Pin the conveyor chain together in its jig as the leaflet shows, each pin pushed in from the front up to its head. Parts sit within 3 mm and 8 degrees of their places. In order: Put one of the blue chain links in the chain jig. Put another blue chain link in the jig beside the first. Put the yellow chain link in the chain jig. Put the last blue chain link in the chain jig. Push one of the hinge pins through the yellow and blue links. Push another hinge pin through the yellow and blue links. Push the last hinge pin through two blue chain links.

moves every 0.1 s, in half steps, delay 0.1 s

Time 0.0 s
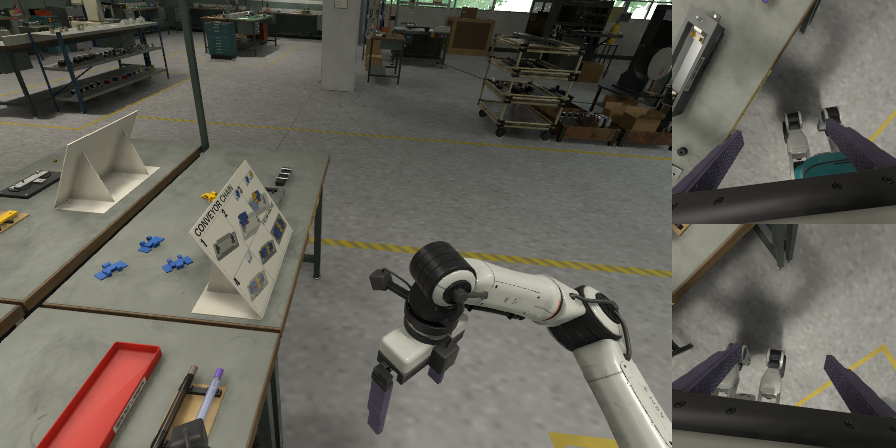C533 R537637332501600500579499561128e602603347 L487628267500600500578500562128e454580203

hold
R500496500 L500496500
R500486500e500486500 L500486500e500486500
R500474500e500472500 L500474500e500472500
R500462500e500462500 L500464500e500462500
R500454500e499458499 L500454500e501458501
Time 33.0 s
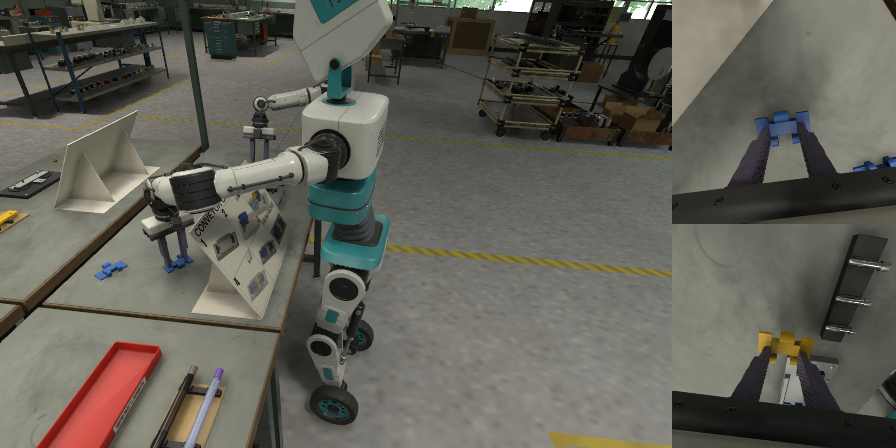C533 R424666604498594465600499491041e498592647 L385682466494600506434501425041e435587409

L504458504
L508446510
L509454514
L508474512
L503490508
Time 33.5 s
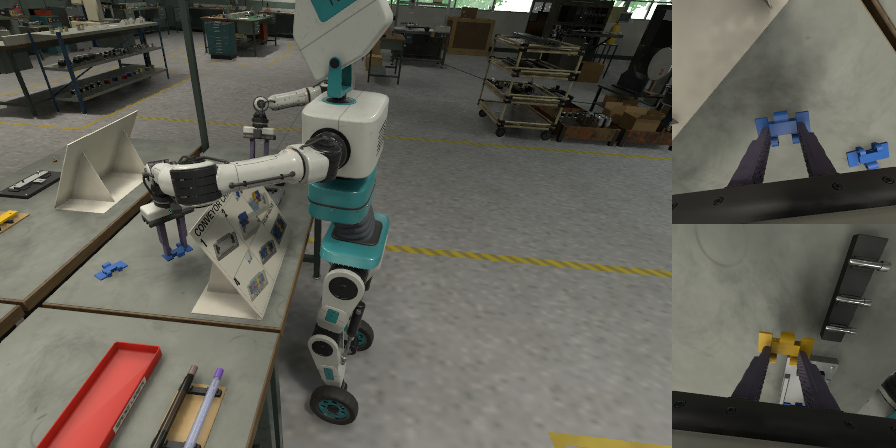C533 R424666604498594465600499491041e498591647 L386671467494600506434500425041e436582408

hold
L500500500
hold
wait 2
L500492508500496500500
L502486521500488500500
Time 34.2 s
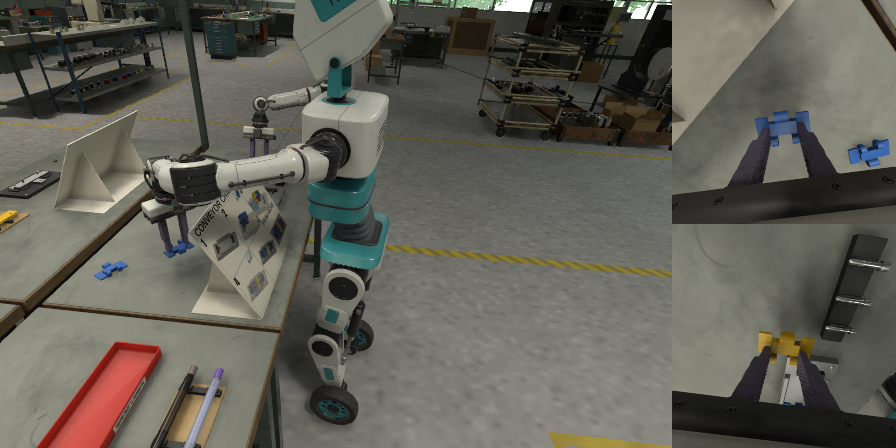C533 R424666604498594465600499491041e498591647 L387670468494600506434501425041e436582408

L506486544500476500500
L510490566500464500500e470482545
L513496587500452500500
L515498603500442500500
L518500611500436500500
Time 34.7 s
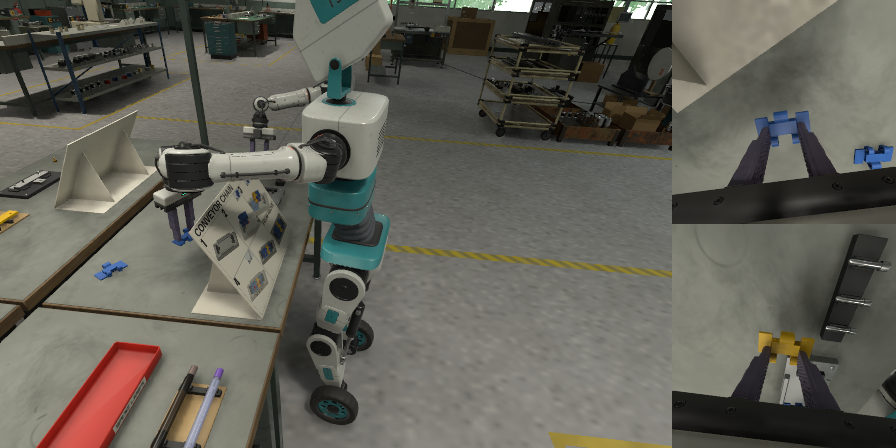C533 R424666604498594465600499491041e498592647 L389667483492600504458501409041e430579418

L522498616501436501500e459490605
L522498616501436501500e467490608
L522500616501434501500e475498615
L526502612500434500500e485502613
L530500608501432501500e493506612
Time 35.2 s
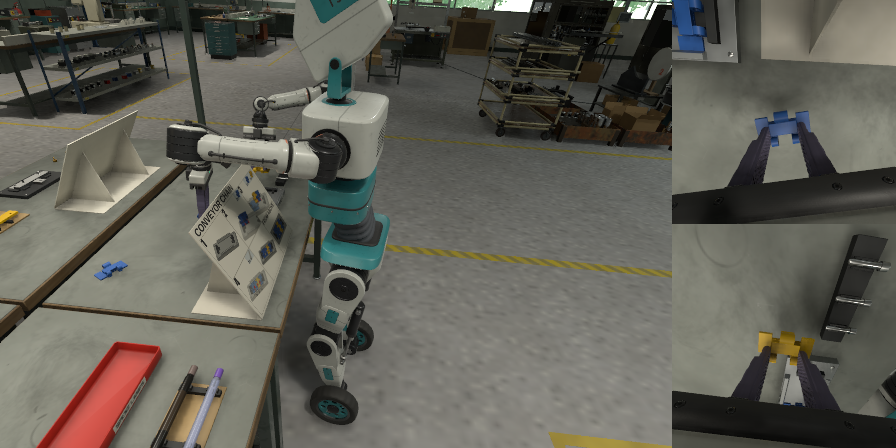C533 R424666604498594465600499491041e498592647 L395667515491600498518500402041e419577447

L538498604501430501500e503506605
L549498601501428501500e511502601
L567498587501428501500e516498590
L583500572501428501500
L596500549501430499500
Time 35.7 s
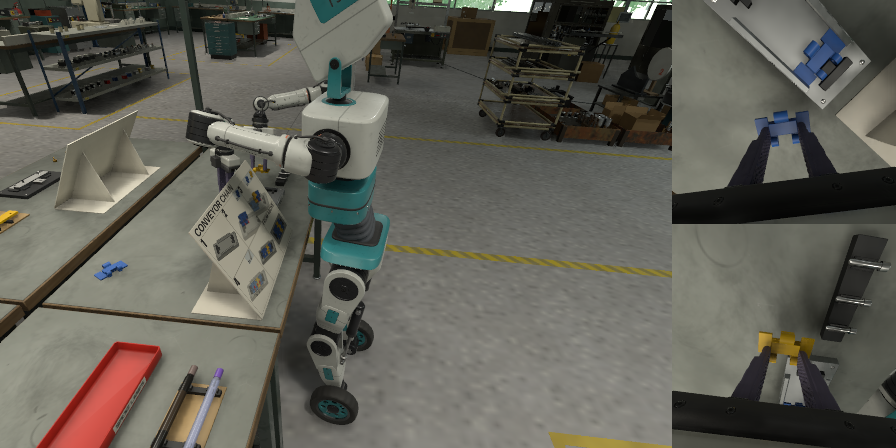C533 R424666604498594465600499491041e498592647 L408667543494600493576500435041e421578476

L604502532501436499500
L593506519500446500500e513490530
L577510513500456500500e513490528
L550514510501472499500
L526514504500486497500
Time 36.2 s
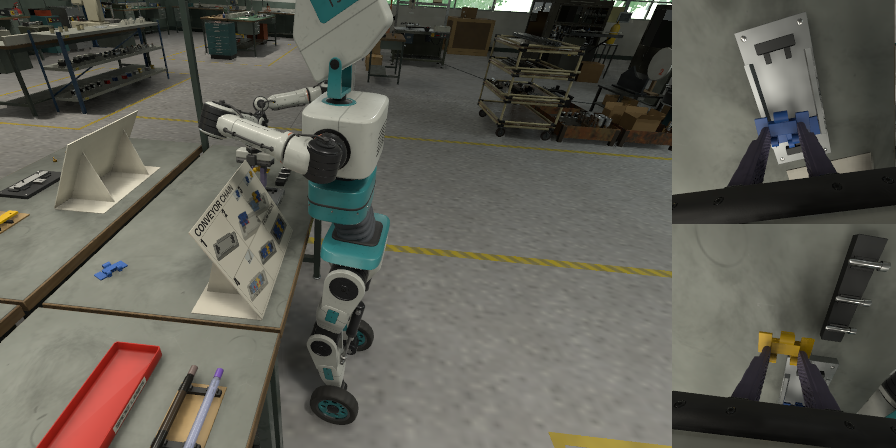C533 R424666604498594465600499491041e498592647 L434668552497600491599501485041e425576488

L510512501500494497500
L501510501
hold
hold
hold
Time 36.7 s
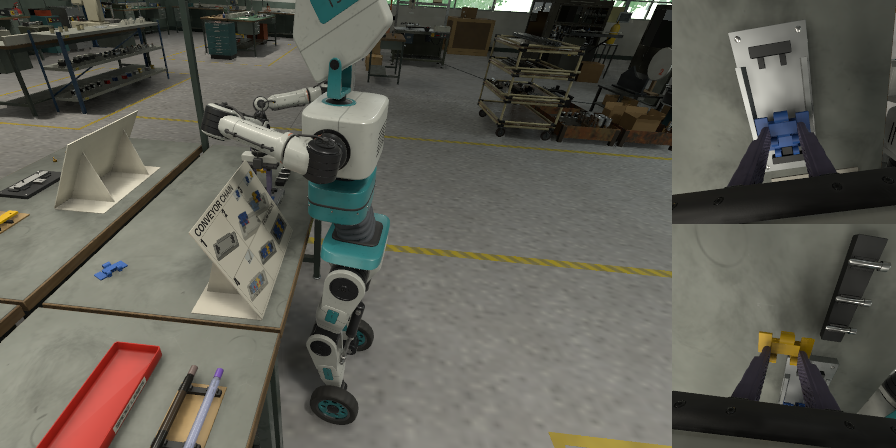C533 R424666604498594465600499491041e498592647 L437671552499600491600500492041e426578489

L497502500
L496504502
L499504501
hold
hold
hold
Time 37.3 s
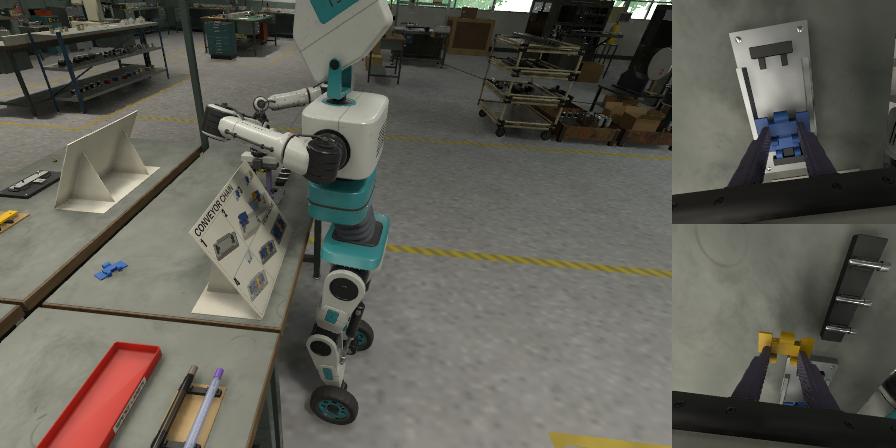C533 R424666604498594465600499491041e498592647 L437672553499600491600500492041e426578489

L500500500499498501500
hold
L500500500500500500500
hold
hold
L503512500
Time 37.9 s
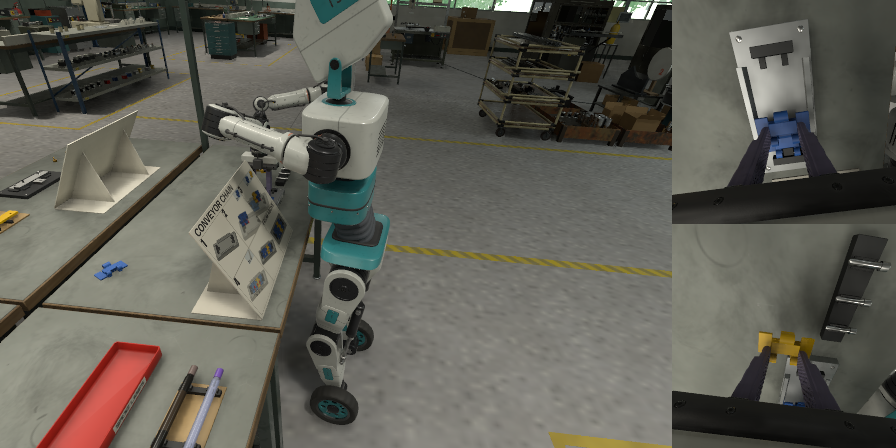C533 R424666604498594465600499491041e498592647 L437672553499600491600501492041e426578490

L503524500
L500522500500502500500
L497516500
L497512500
L500508500
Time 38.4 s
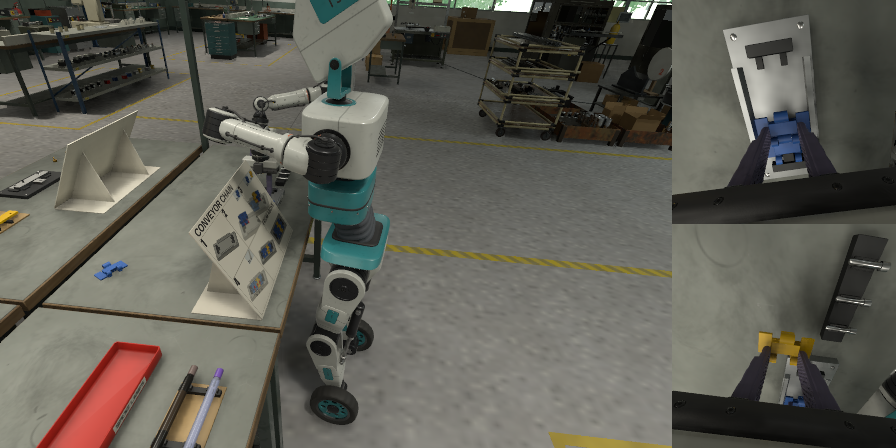C533 R424666604498594465600499491041e498592647 L437676553499600491600500491041e426581490

L500504500
hold
hold
L500504500500500500514
L500504500500500500509
hold
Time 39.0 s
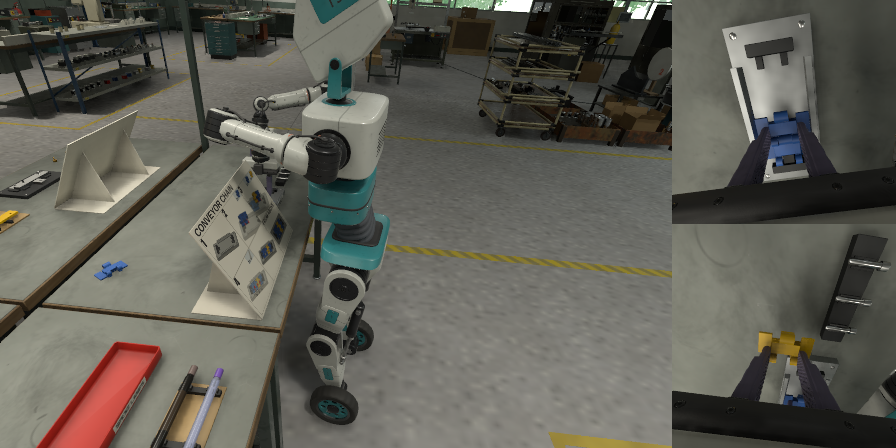C533 R424666604498594465600499491041e498592647 L437677553498600490600501491041e426582491

hold
hold
hold
L499496499
L500482500
L490464502500498500505
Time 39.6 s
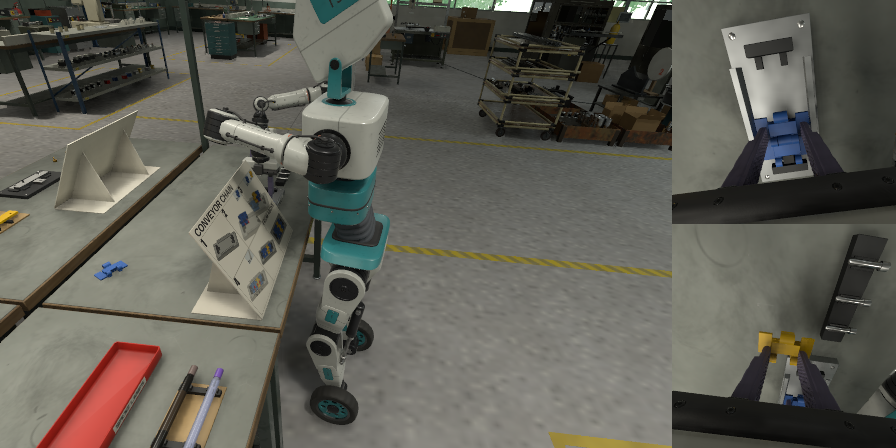C533 R424666604498594465600499491041e498592647 L437677552499600491600501491050e426582490

L475452501501494499500e498472487
L452458502503490500500
L432476503506484500500
L417492487507480501500
L411500458507476501500
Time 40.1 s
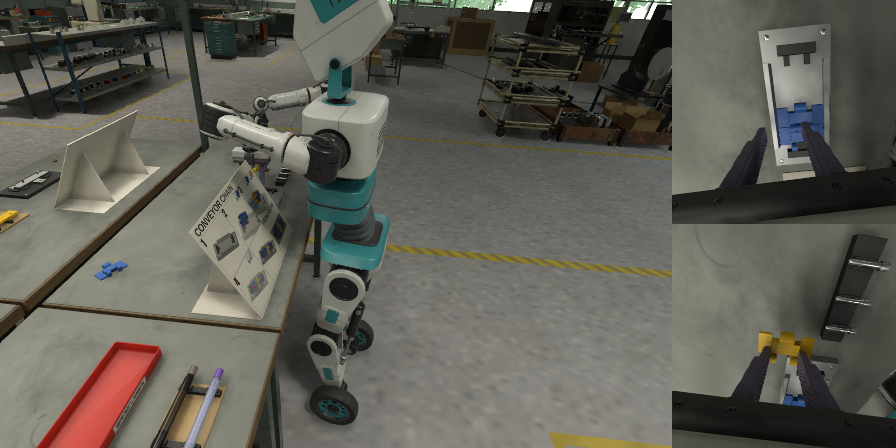C533 R424666604498594465600499491041e498592647 L427667553500600493600500499055e424577487

L413502432510472501500e478494420
L419504419510472501500
R503500494 L425502413509474502500
R505500486 L426502409507474504500
R511500467 L426500406509474502500e498500409
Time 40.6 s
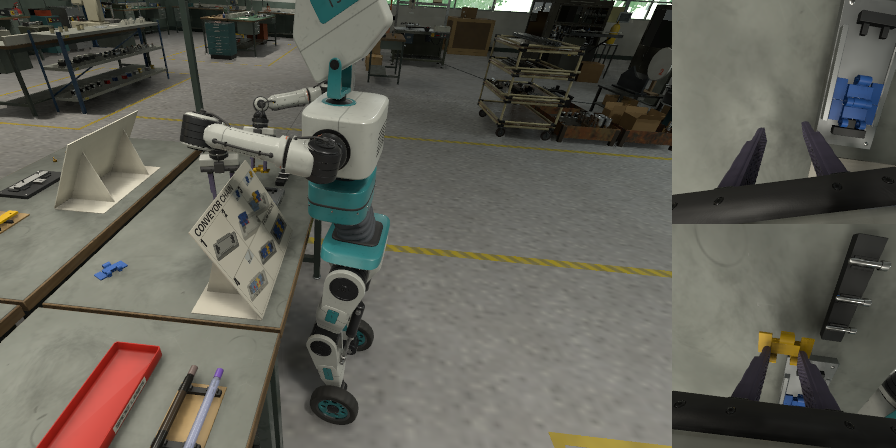C533 R424666604498594465600499491041e498592647 L404668535499600501597500524055e419578464

R517500442 L426500403507474501500e504500415
R523500421 L426498403506474503500e510498420
R529502405 L429498406506476505500
R533502398e478498491 L432498409506476505500
R532502396e465492485 L431502406507474504500
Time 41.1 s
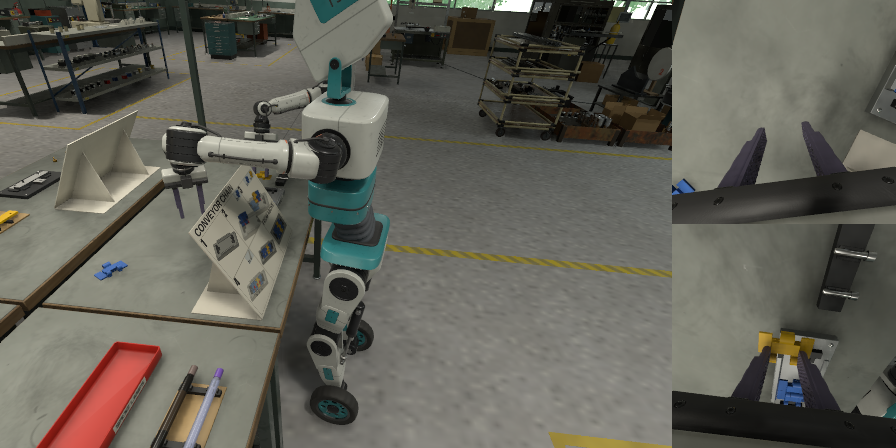C533 R430667586498594466600499491041e496592646 L383668509495600508588500547055e421578441

R528504407e464496481 L431504403506474505500
R524510419 L433504404506474505500
R517514440 L431502406506474505500
R511518467 L431504406505474507500
R505514486 L430500404505474507500
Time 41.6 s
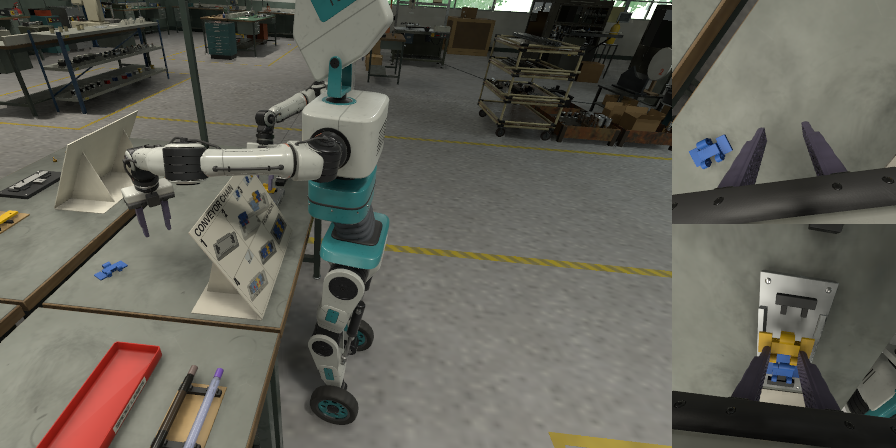C533 R437669562498594466600499491041e487592642 L364668483489599513574499568055e425581426

R501510496 L430498404505476507500e508510483
R500506500 L435504411505478507500e504510493
L441514422502480507500
R500500500 L456522441502484504500
L476522467502490504500
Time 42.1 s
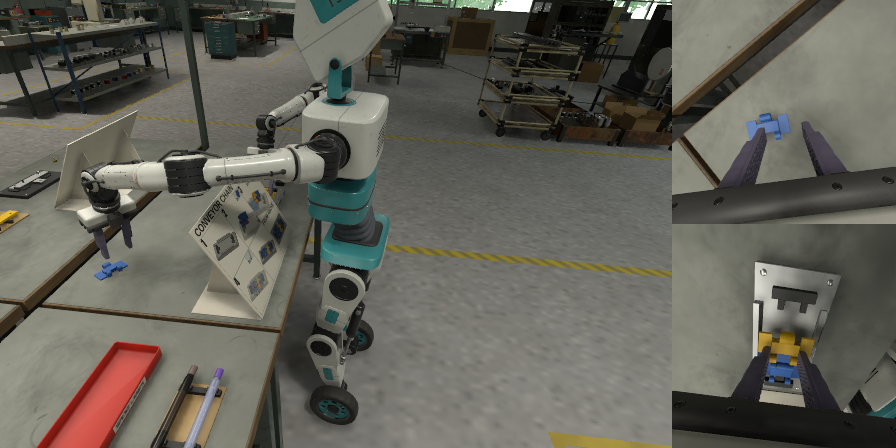C533 R437672560498594465600499491041e486593641 L346670458480597514557500582055e426586422

L491518486
L497508494
hold
hold
hold
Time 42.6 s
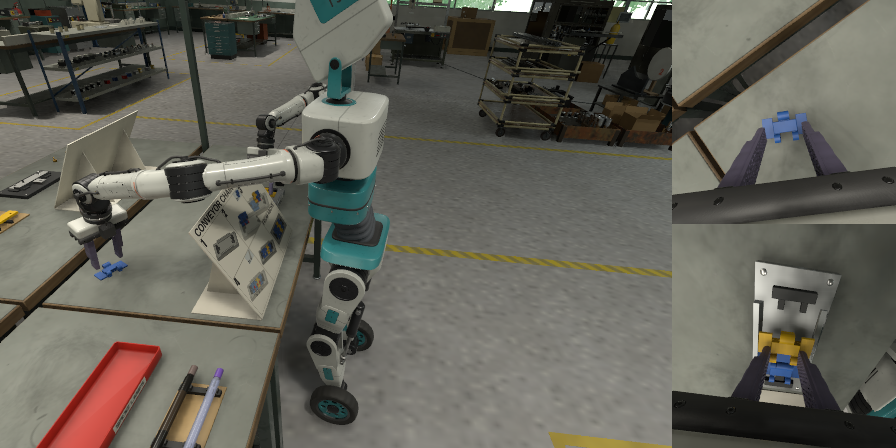C533 R437672560498594465600499491041e486593641 L342674453478597514553500585055e426589423

hold
R501500501500498500500
hold
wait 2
R500514500 L500510503
R501526499500502500500 L500522503500498500500
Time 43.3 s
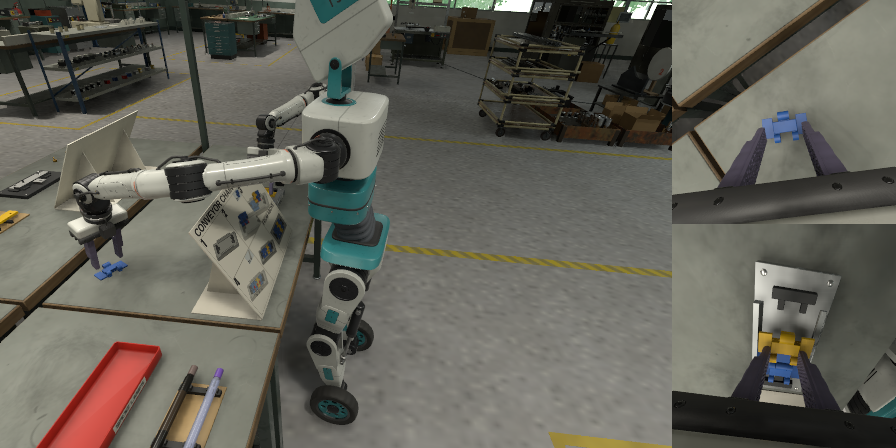C533 R437672561498594465600499492041e486593641 L342673453478597514553500585055e426589422

R500524500 L500532500
R500516500 L500536500
R500510500 L501528501
R500508500 L500514500
L500506500
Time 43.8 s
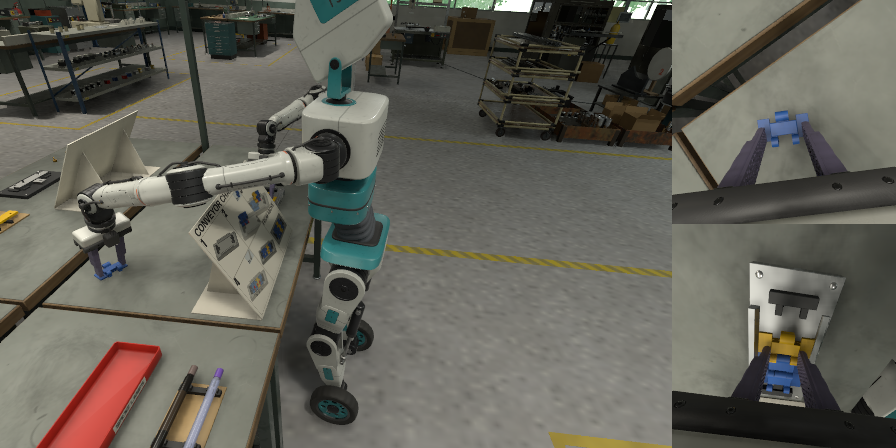C533 R438677560498594465600499491041e486596641 L342681454478597514552500585055e426593424

hold
hold
L500500500500500500474
hold
hold
hold
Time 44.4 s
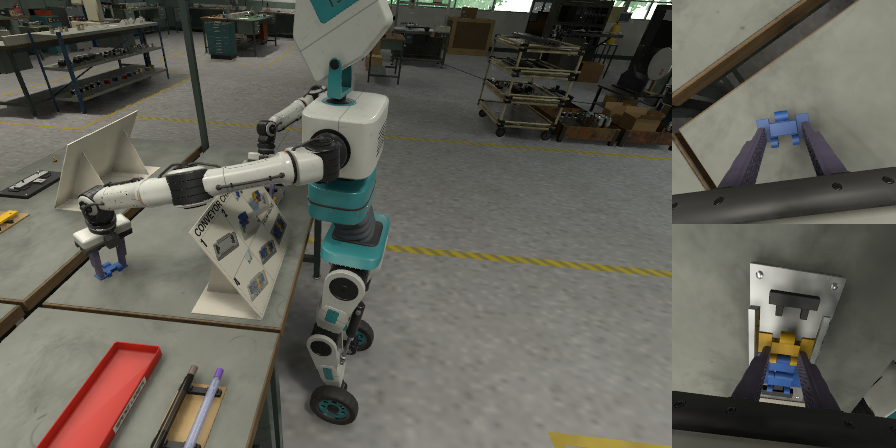C533 R437677560498594465600499491041e485596641 L342682454478597514552500585045e425594424

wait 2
L500498500
L500486500
L500472500
L503454506e500470492
L508444510
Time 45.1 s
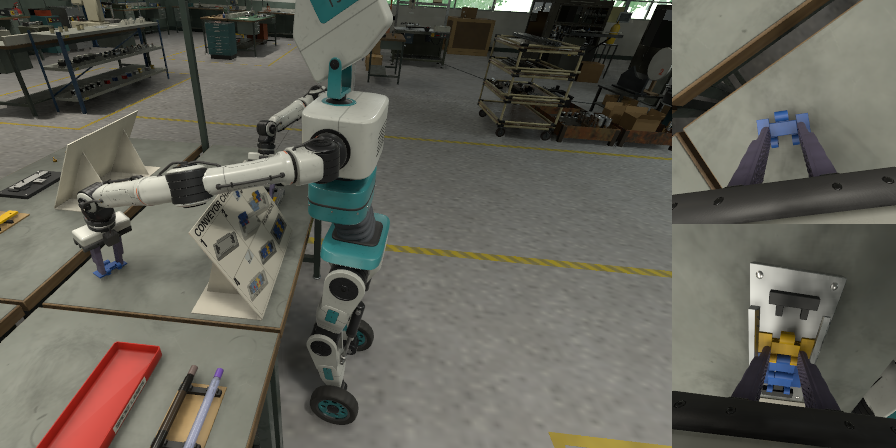C533 R437677560498594465600499491041e486596641 L342679454478597513552500585041e426592423

L511454512
L513476512
L508490510
hold
L500500500
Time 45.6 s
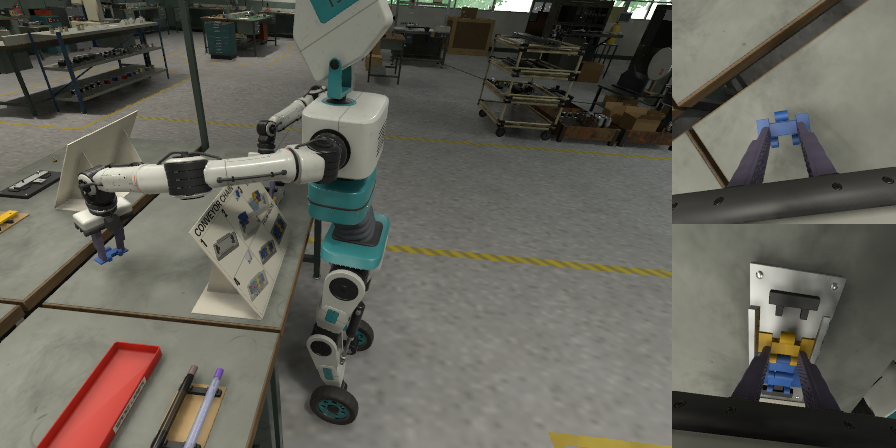C533 R437677560498594465600499491041e486596641 L345669456478597513552500585041e427586420

hold
R500504500500500500515
R501504501500500500509
hold
hold
hold
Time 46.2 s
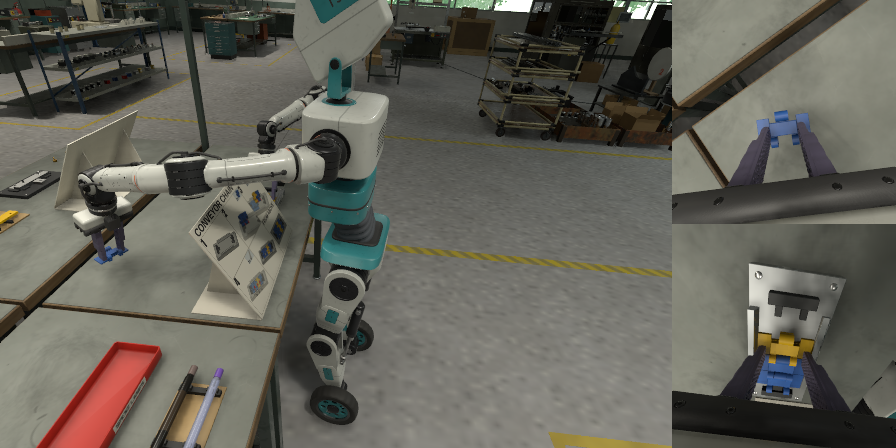C533 R438677561498594465600499491052e486596641 L345669456478597514552500585041e427586420

hold
R500498500 L501498501
R500488500 L505494510500502500500
R499476501500498500500 L511488521500504500500
R504462517503490500500 L523488543500510500500
R509456535504480501500 L535492566500516500500
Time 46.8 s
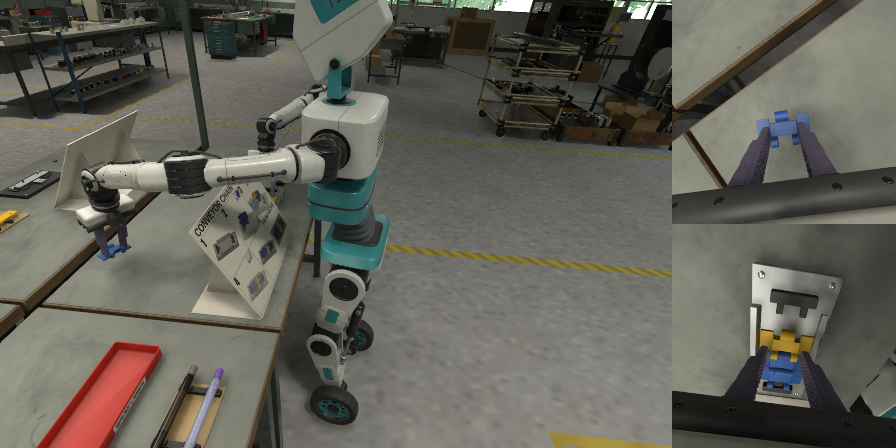C533 R438674561499594466600499493050e486595641 L347667460478597514554500584041e428585420

R519466563507464501500e526474516 L544496588500520500500e495482512
R527482586511448499475e531478517 L552500604501522499500
R531496603514438502500e538490518 L555504606501522499500
R534506612514432505500e546496520 L556506605500524500500
R533508616516430506500e548494522 L559500605500524500500
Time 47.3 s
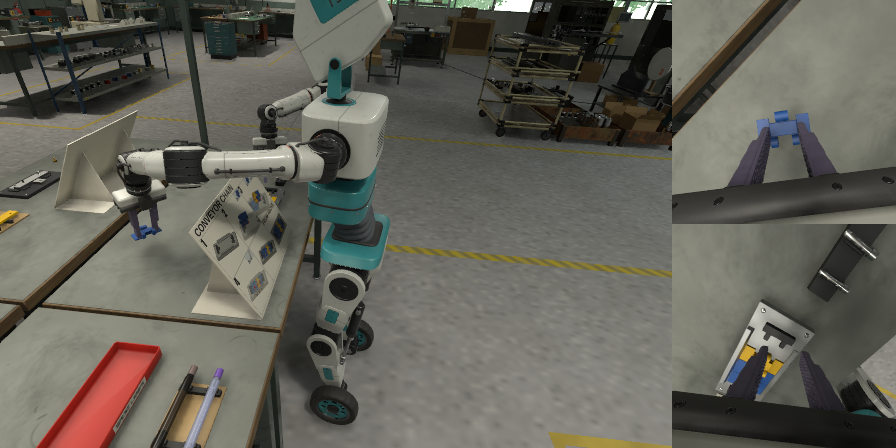C533 R444668583509597477593500537038e494590646 L360668485481597518570500571041e426581424

R530504616515430508500e553494519 L562494604501524499500
R529504615513430509500e562496518 L559496605501524499500
R529506615512432511500e569498516 L558500603500524500500
R528508612511432512500e577498513 L556500602500522500500
R528510606508434512500 L556498602501522499500
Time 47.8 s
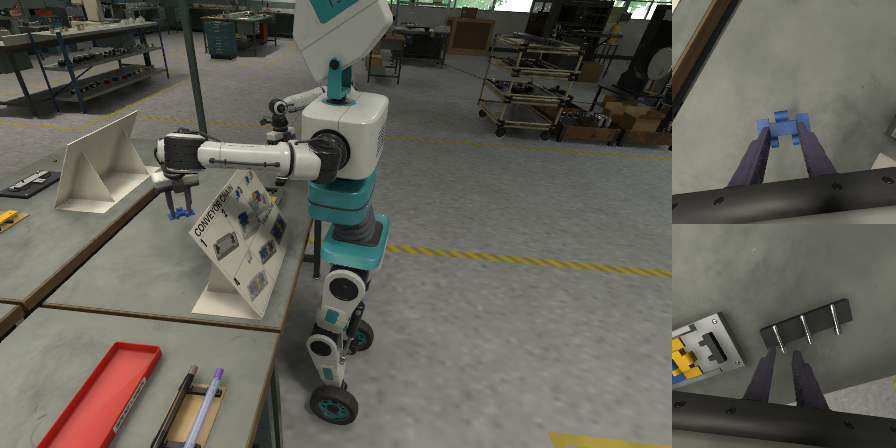C533 R453669615509599495551500586025e512589651 L377667514486597521584501554041e422579436

R523510591506444511500 L556498602501524499500
R515510573505456510500 L556500602501524501500
R508510548502470507500 L559502602501524501500e494498575
R506510527502484504500 L563502603501524499500
R503508511501494501500 L566500600500524500500
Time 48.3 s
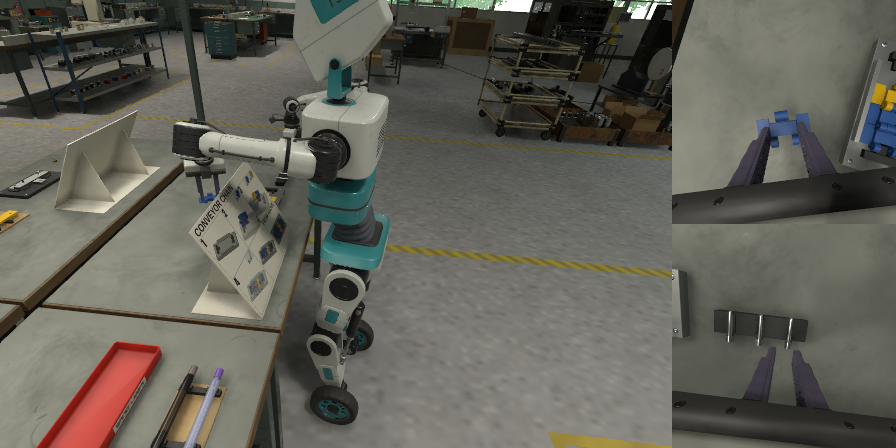C533 R458672635501600500511500599025e529590652 L393667543491597524594500533041e419579455

L571500594501524501500
L578496584503524500500e509498568
L587494573501526499500
L599496557500526500500
L607502540500524500500
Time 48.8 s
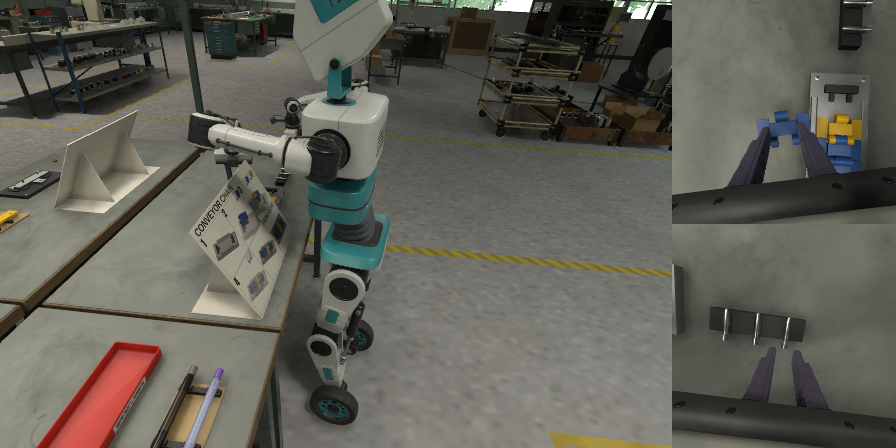C533 R458673636501600501509499600025e530590652 L416666566498597526600500510041e421580475

L597506523503520500500
L583510513501518499500e508494524
L556516507500512500500e507498519
L530518506500506500500e504508514
L513516504
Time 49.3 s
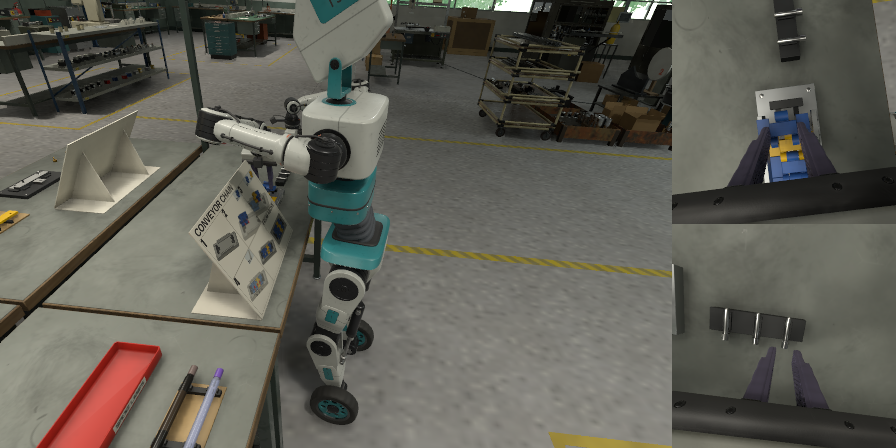C533 R458673636501600501509499600025e530590652 L437669571501597526600501494041e423579483

L501510501
hold
hold
L500500500
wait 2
L501500501
L503502503
hold
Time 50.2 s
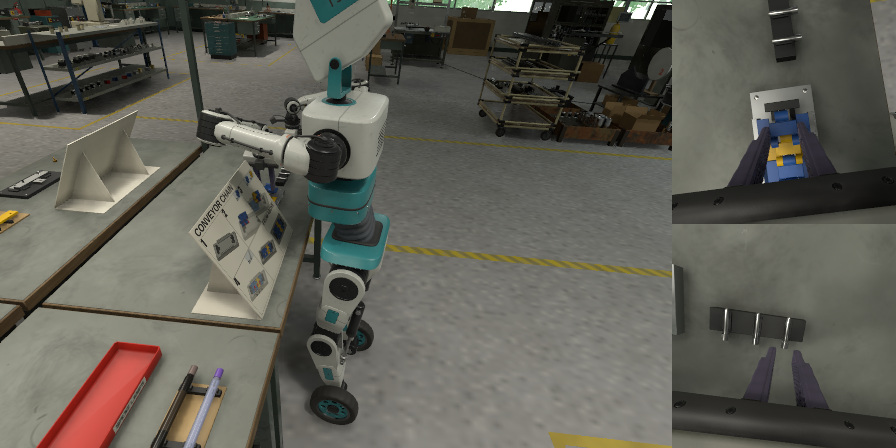C533 R458673636501600501509499600025e530590652 L438671572502596526600500493041e423581485

hold
hold
R500510503500498500500 L501512499500502500500
R500520503 L504522498
R499528501 L503520500
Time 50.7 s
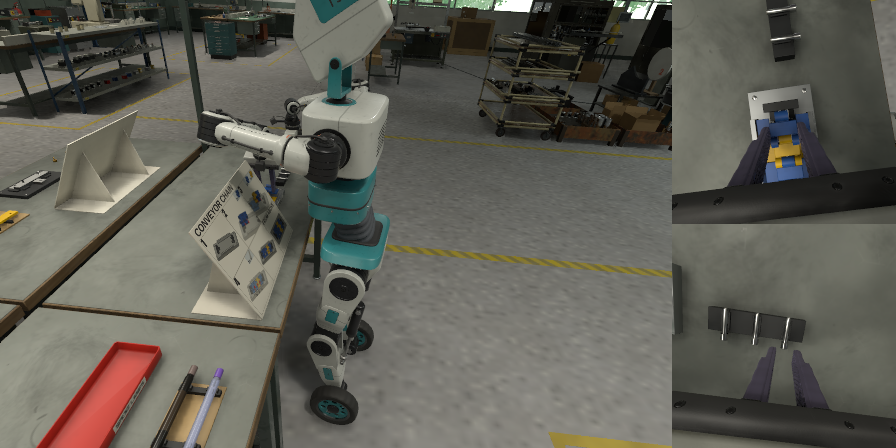C533 R458674636501600501509499600025e530590652 L439673572502597526600500492041e423582485

R499530501 L501512501
R503522500 L499506501
R501512499 L497508500
R500506500 L497512500
L500516500
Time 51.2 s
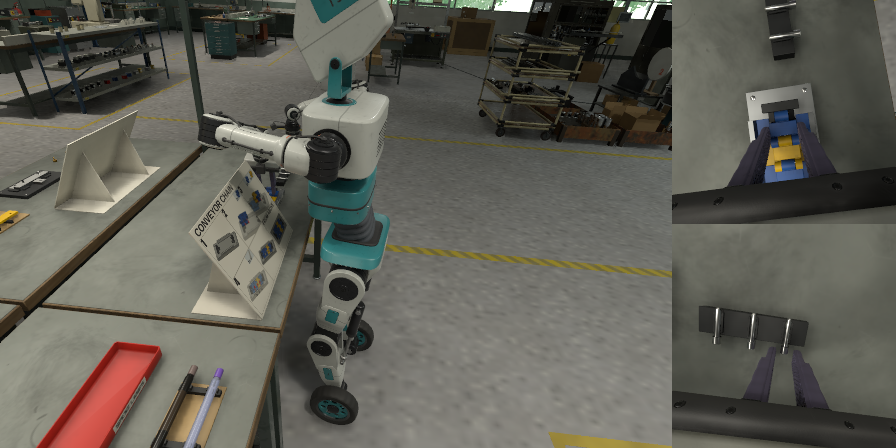C533 R458680636501600501509499600025e528591652 L439675572501596527600501492041e423583485

L501508501
hold
R500500500500500500474
hold
hold
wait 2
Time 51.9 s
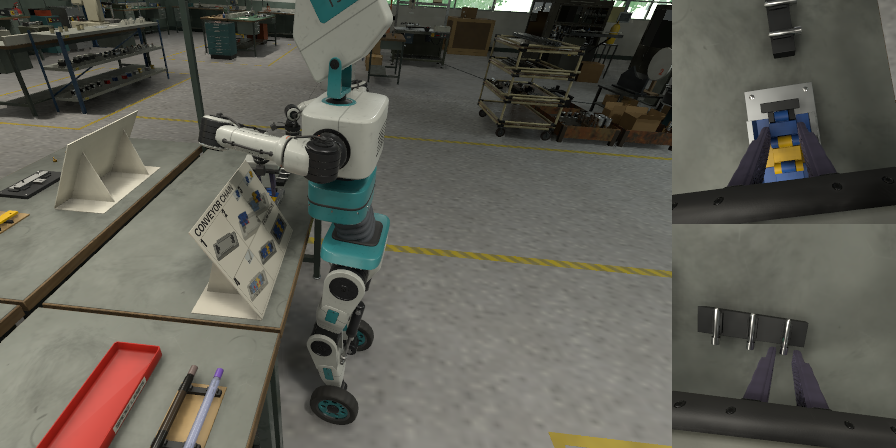C533 R458680636501600501509499600020e528591652 L439677572502596526600500492041e423585486

hold
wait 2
L501502499500500500514
L501502499500500500509
hold
hold
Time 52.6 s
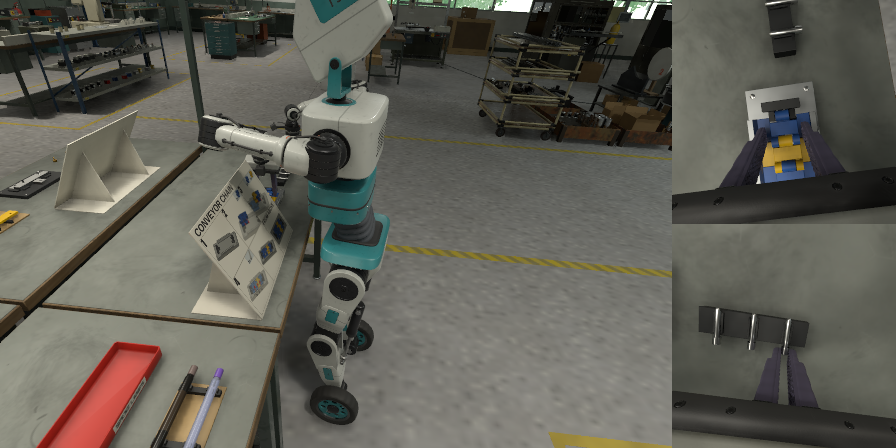C533 R458680636501600500508500600011e528591652 L439677572502596527600500493055e423585485

R499492501 L501494501
R501480501 L500482503
R502470489 L487460502
R501468466 L473442503e499468489
R498474439 L443442500
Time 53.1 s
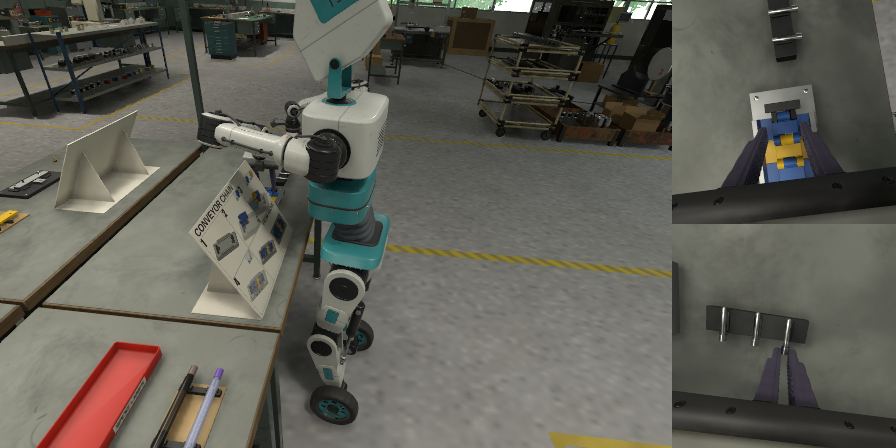C533 R458675634500600501509499600011e529590652 L437671572502596526600500492050e423583485

R501488409 L408458498
R504498391 L387474485
R505500381e439496496 L385484466e489512471
R507498379e426494492 L393486449e488504462
R505496381 L399486436e489502450
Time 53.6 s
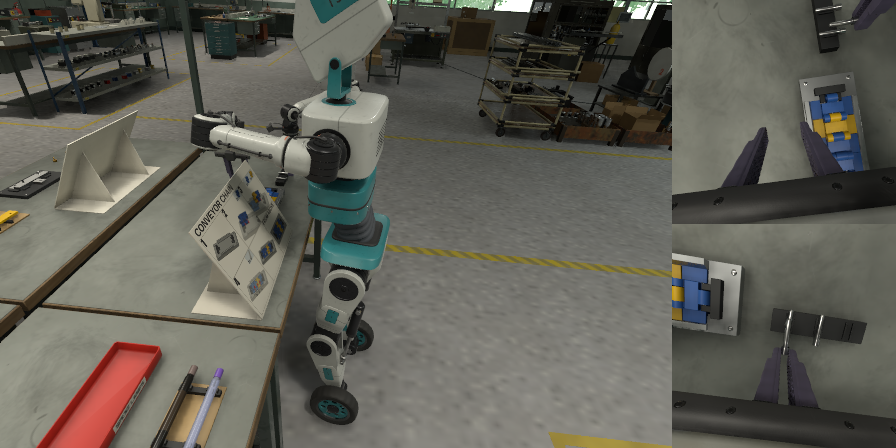C533 R459673607501600501509498600011e519590652 L411662567502596526600500492050e421582478

R507498382 L409488431e489506452
R507502382 L424490432e492500455
R507504391 L445494442
R505504405 L464496459
R504512430 L482498478
